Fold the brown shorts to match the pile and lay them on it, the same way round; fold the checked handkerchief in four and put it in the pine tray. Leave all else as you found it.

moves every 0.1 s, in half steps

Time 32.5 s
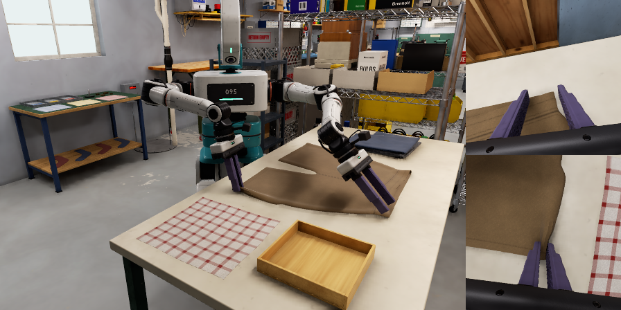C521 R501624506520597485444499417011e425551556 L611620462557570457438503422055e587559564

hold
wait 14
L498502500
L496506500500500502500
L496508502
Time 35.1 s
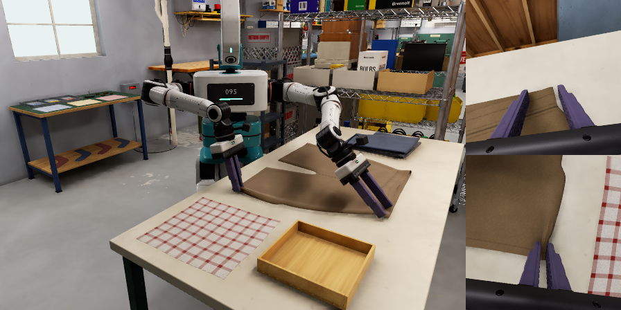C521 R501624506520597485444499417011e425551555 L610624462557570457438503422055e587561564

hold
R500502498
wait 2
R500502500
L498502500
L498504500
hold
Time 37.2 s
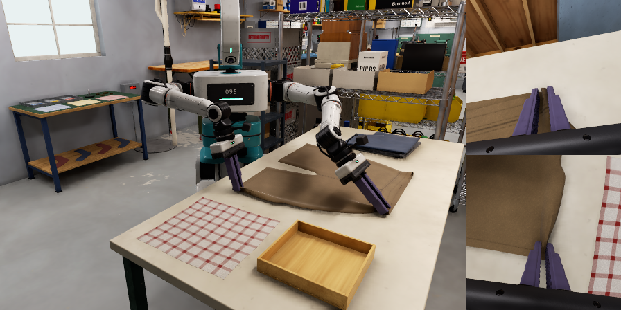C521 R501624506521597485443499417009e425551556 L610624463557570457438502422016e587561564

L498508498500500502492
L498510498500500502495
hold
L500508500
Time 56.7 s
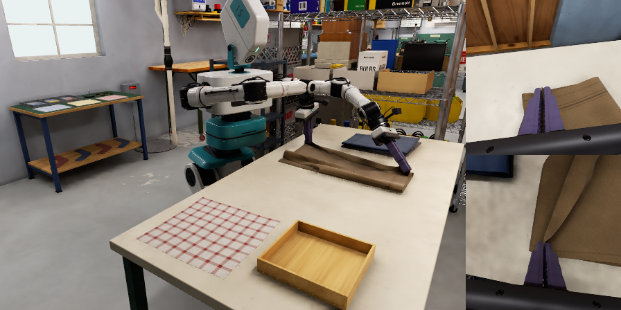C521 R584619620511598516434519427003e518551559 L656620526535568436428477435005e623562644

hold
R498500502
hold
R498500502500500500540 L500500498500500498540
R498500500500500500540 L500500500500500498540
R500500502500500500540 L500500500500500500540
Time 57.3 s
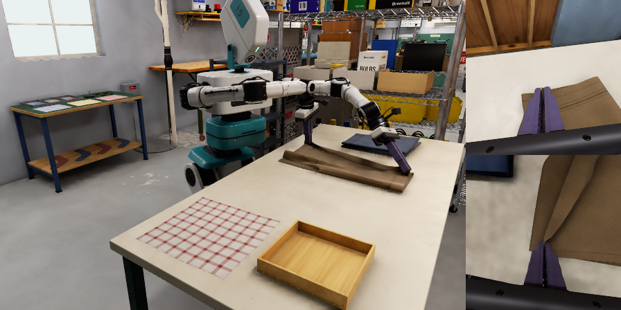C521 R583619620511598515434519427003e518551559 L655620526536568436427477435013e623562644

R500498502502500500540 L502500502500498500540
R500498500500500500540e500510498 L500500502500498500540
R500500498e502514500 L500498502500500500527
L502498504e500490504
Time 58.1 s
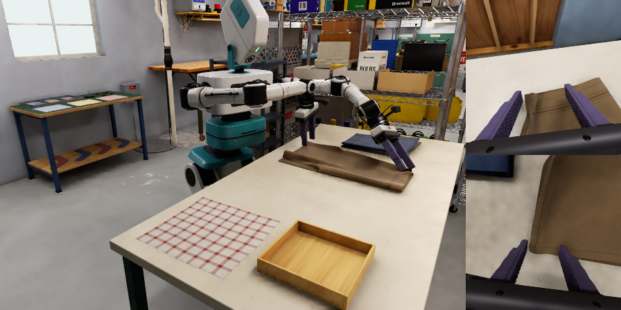C521 R584619620511598515434519427059e519554559 L656618528538568438428480434080e623560645

R500494498 L502462522508500493500
R500494498 L502458526508500493500
R500496498 L501468516
L502488506
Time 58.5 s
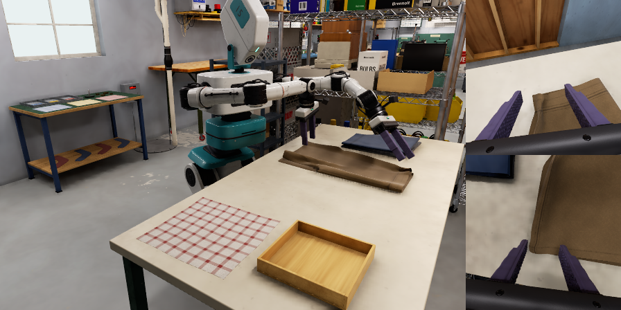C521 R584618620511598515434519427059e519554559 L657609532541569440427486433080e624556648

hold
L500502500
R500500500500500502506 L498500500500500500485
R500494500500498500500 L496496500502502500500
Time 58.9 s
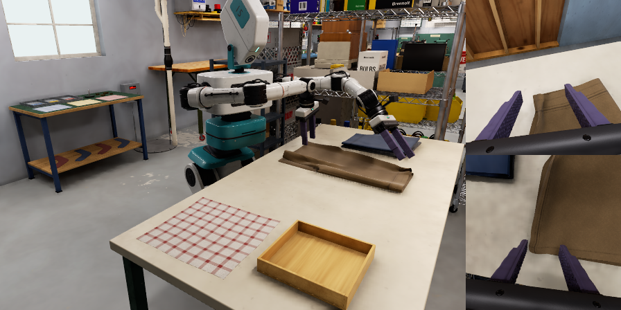C521 R584618620511598515434519427059e519554559 L657609532541569441427486433080e624556649

R500486500502496498500 L492492503502506500500
R500482496 L490488505502508498500
R498480494500496498500 L488486507502508498500
R496478494500496498500 L486486507504508498500
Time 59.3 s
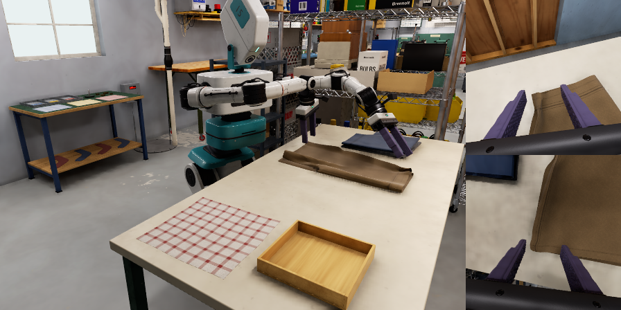C521 R583615619512598516436520426065e518552558 L655607533539570440424488437065e624555650

R494478494500496498500 L486484507504508498500
R491480493500494498500 L484484507504510498500
R493478490500494498500 L483484509504510498500
R493476488502494498500 L479482512504510498500
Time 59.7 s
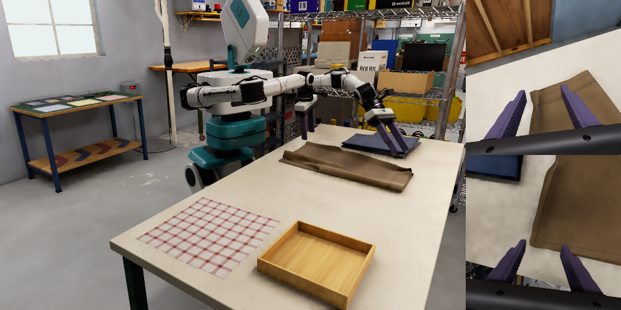C521 R582610618513598517439521424065e516550556 L652604535536571439420491441065e625553652

R491476485500494498500 L477482512504512498500
R486476479496488496500 L473482514506516498500
R482474475494480496500 L471478514508522495500
R476474468492476497500 L467476517508524493500
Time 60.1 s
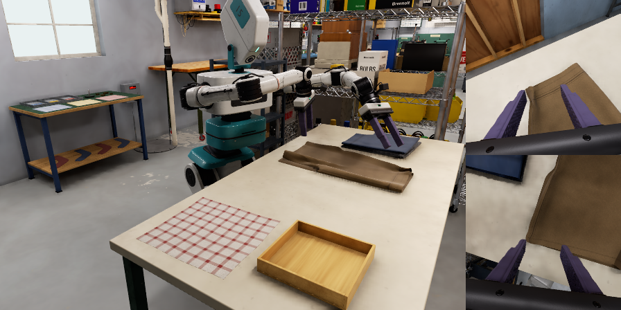C521 R579604613514598516448521417065e512548552 L645599538531572438412496452065e625551656

R469476462492474497500 L463476519508526493500
R462474455490474497500 L457474521510526495500e499480518
R458474447490474497500 L456472523510526495500
R451476439490474497500 L454472526510526493500
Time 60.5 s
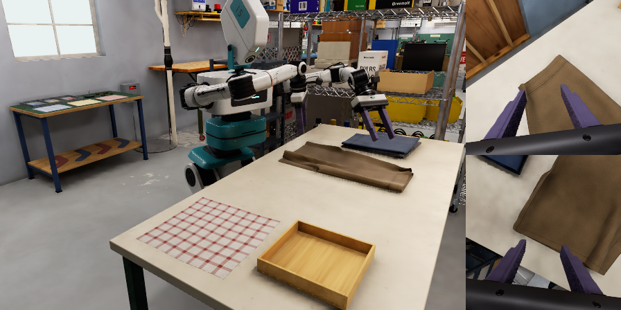C521 R571599603515598512466516407065e505545545 L636593542522575437405503470065e625547661

R447476436490474497500 L452472528510526493500
R445474436490472497500 L448474530512528495500
R443476438490472497500 L444476530512528495500
R447478442490472497500 L446478528510528493500
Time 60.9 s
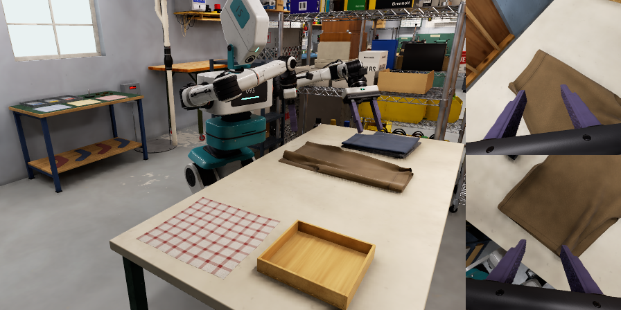C521 R559593589516598507486510401065e492544535 L625588548513579440401509490065e625545664

R450478444490474497500 L446482528510528493500
R456478447492474497500 L448484530510528493500
R460478449492476497500 L450486532512530493500
R464482455492478497500 L452488532512532493500
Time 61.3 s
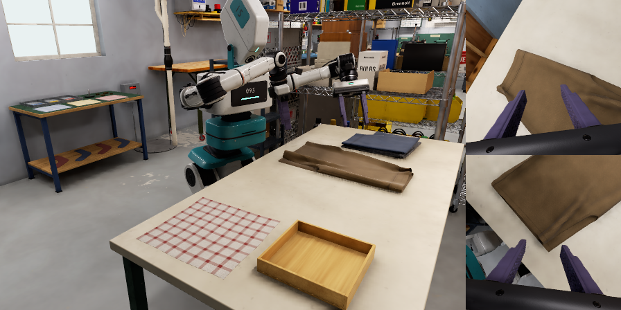C521 R549589577519598504506503400065e479544529 L613584555505582443402515513065e625543666

R465484459492480499500 L450490532512532493500e496486502
R467484460494480498500 L450492534512532493500e496484502
R469484460494480496500 L451492536512532493500
R471486464494482496500 L450492534512530493500
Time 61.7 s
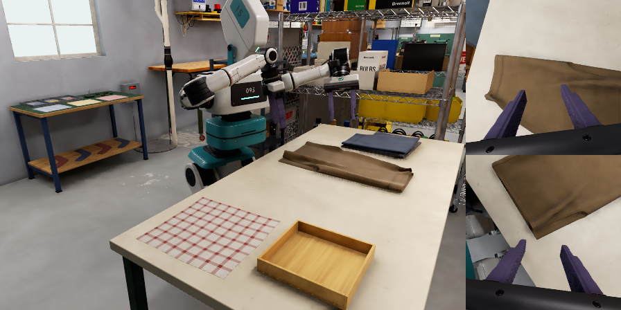C521 R541585568521598502522497402065e469545526 L602582562497587450409518537065e624540667

R472486468494482498500 L450492530512530493500
R474486468496484498500 L452494530512530493500
R476488468496484498500 L454494530512528495500
R478488472494484498500 L456494527510526495500
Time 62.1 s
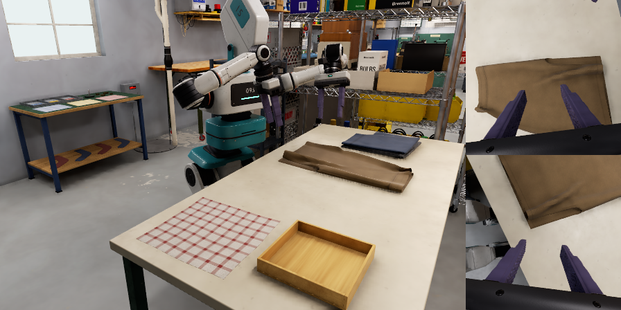C521 R536582560523597501534493406065e461547524 L591581569491591459421519558065e624538665

R478488474494484496500 L458496525510526493500
R478490476496486496500 L460496525510524493500
R478490476496486498500 L460496525510522495500
R482492477496488498500 L462500523508522495500e493486490
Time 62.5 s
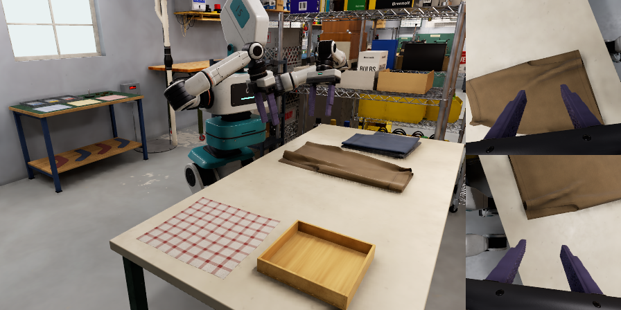C521 R531580555525597501545489411065e454548524 L582580575489594467434518573065e622536662

R485494481496488498500 L466502523508520495500
R485494483496490498500 L468500522508518497500
R487494485498490498500 L471500520506516498500
R493496490 L483500513504510498500
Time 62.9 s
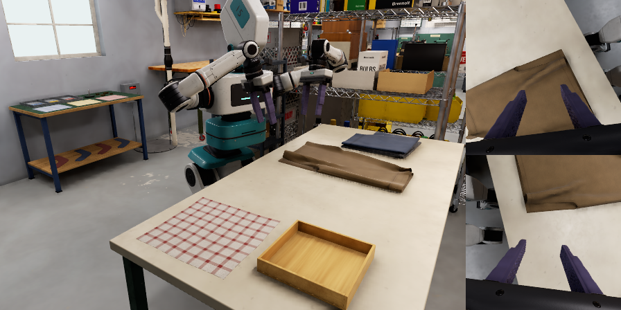C521 R528578551527596500551486415065e450549524 L575580579488595473444516581065e621534660

hold
hold
R500500500498500500500
hold
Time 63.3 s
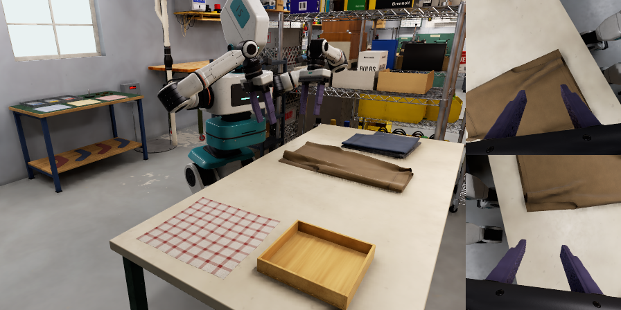C521 R527578550527596500552486416065e449549524 L574580580488596474446516583065e621533660

hold
B500500508
B500500523
R502500502 B500500540
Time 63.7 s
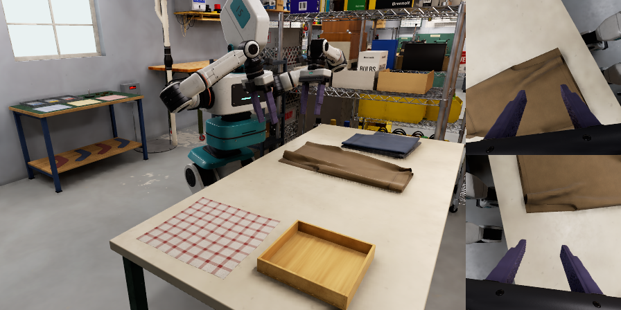C521 R529578551527596500554485417065e453549522 L575580581488596474445516582065e621533663

L502500502 B500500553
B500500562
B500500565
B500500564
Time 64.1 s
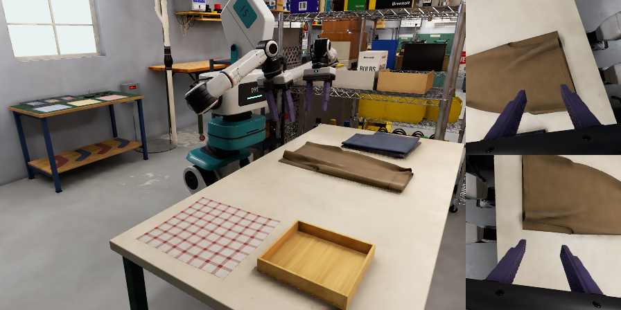C521 R547578559526596506568485429065e476549517 L586580598493596472430516570065e615534686

B500500558
R500500500 B500500547
B500500532
B500500515
